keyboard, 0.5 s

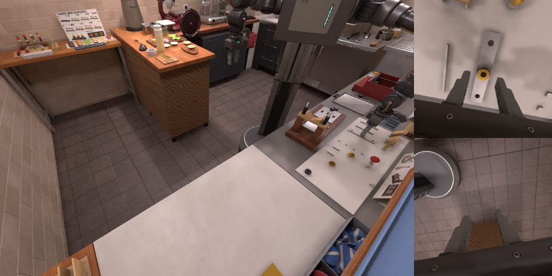R 152 398 1029, 0 100 0, -76 0 -65, 42. L 914 670 726, 0 100 1, -81 0 -59, 43. Base. Camera 1580, 0 71 70, 100 0 0

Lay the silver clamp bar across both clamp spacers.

L> d1 f28 s1
